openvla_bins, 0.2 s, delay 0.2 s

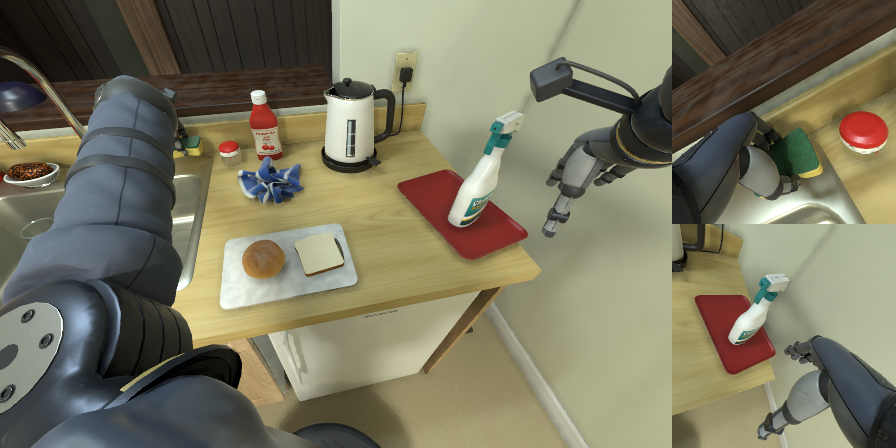R 309 -31 380, 0 69 73, 55 -61 58, 96, tips 15 -12 123, 21 106 124, 4 106 125, -13 107 122, -28 104 102. L -449 -236 807, 18 59 78, 21 76 -62, 26, tips 15 -18 125, 14 -73 126, 6 -44 66, -10 -41 59, -21 -41 54. Camera 498, 0 -69 -73

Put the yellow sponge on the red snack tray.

128 128 128 128 128 128 255 128 128 128 128 128 128 128 128 128 128 128 128 128 128 128 132 125 119 128 144 145 34 128 128 128 128 128 128 128 128 129 128 128 129 128 128 128
